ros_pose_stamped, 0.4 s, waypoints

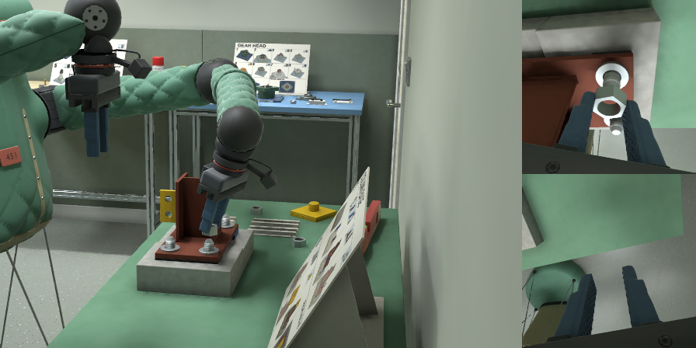R 659 -520 336, 0 0 -100, 14 -99 0, 28. L 753 -247 133, -30 5 -95, -17 -98 0, 29. Camera 1267 -1611 602, -28 93 -24, 96 29 2
right_pose: {position: {x: 0.6590, y: -0.5195, z: 0.3358}, orientation: {x: -0.997, y: -0.072, z: 0.000, w: 0.001}}
right_gripper: {position: 0.0279}
left_pose: {position: {x: 0.7533, y: -0.2473, z: 0.1327}, orientation: {x: -0.984, y: 0.087, z: 0.155, w: 0.012}}
left_gripper: {position: 0.0292}

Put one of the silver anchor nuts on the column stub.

right_pose: {position: {x: 0.6589, y: -0.5195, z: 0.3358}, orientation: {x: -0.997, y: -0.072, z: 0.000, w: 0.000}}
left_pose: {position: {x: 0.7534, y: -0.2474, z: 0.1243}, orientation: {x: -0.984, y: 0.087, z: 0.155, w: 0.012}}
left_gripper: {position: 0.0000}
